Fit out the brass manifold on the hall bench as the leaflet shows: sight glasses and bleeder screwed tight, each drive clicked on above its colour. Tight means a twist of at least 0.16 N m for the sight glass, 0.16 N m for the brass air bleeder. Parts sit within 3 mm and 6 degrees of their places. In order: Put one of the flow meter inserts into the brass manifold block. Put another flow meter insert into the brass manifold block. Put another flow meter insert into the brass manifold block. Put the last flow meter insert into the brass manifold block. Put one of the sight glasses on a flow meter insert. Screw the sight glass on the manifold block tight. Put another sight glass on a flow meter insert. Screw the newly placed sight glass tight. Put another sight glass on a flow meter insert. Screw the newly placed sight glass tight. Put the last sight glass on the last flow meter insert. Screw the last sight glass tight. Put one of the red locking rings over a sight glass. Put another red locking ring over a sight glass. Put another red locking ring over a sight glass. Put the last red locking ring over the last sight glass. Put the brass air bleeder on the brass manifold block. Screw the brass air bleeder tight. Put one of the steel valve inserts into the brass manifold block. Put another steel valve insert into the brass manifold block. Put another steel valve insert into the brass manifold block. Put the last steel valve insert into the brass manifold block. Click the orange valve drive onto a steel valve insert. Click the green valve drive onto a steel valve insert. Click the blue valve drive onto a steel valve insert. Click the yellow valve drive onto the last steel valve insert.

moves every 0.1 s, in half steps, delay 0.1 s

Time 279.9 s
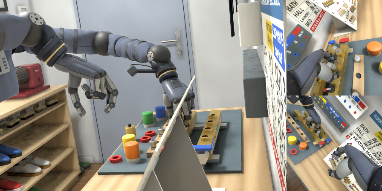C512 R466550447500600501600499509040t515519624i524574625m507574625r490540566l478539559e395501378 L515583504500600501466499594025t516473624i523433625m506433625r490457556l478458551e461523588

L504500499499576498500
L503502498497564500500
L502502499498548501500
L502502499500524500500
Lt497488496m500504498
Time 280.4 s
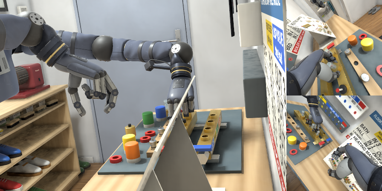C512 R467550447500600501600499509040t515519624i524574625m507574625r490540566l478539559e395501378 L516583504500600500527500596025t517473624i523433625m506433625r490457556l478458551e463526571

hold
hold
L502500499499490498500t499493498i500504499m500503499
L502500499499474498500t500499500i500501500m500501500
L504500499500450500500t501501500i500498500m500499500
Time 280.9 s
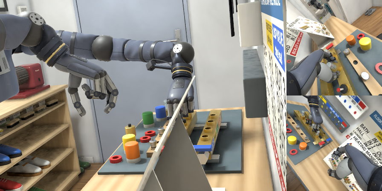C512 R467550447500600501600500509040t515519624i524574625m507574625r490540566l478539559e395501378 L516583504500600500526500596025t515473624i524433625m506433624r490457556l478458551e463526572

L503500500500426500500t501502500i499497500m500497500
L500500500499420498500t501503500i499496500m500496500e493486570
L497500500497426500500t500503500i500497500
L496498498498432501500t500503500i500497500r500501501l500501501
L499498498498432501500t499502500m500498500r500501502e499486518
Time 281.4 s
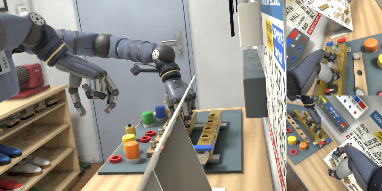C512 R467550447500600501600500509040t515519624i524574625m507574625r490540566l478539559e395501378 L516583504500600500465500594033t516477624i523428625m506429624r490457556l478458551e461524588

L499500498500430500500i500499500m500498501r500502506l500501504
L500502500500430500500t499501501r500501504l501503505
L502498499500424500500l501502506
L500500500500414500500r500500502
L502498499500406500500l500499503
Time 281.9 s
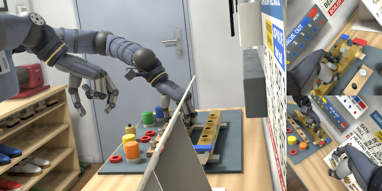C512 R467550447500600501600500509040t515519624i524574625m507574625r490540566l478539559e395501378 L516583504500600500414499552038t515480625i523427625m506426625r490459561l479461556e461522589

L502500499500400500500r500500502l500500502e510512427
L500502500502396499500r500500502
L500500500503394500500r500500502
L500500500501402502500t500493500i500507500m500507500r500501502e498508401
L497502500501424502500i500511500m500511500
